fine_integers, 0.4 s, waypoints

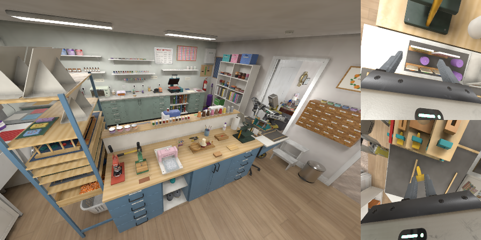R 386 15 171, -14 11 -98, 64 77 0, 19. L 569 451 181, 40 15 -91, 35 -94 0, 90. Base. Camera 2055 2062 1199, -8 -87 -49, -100 6 5
38558,1487,17131,-10051,-27984,-934,1880,56925,45145,18061,-29481,-5363,-6593,9012,0,0,0

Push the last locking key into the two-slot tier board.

39323,4901,19104,-16501,-24954,-1508,21,56926,45146,18063,-29485,-5362,-6594,9012,0,5,3
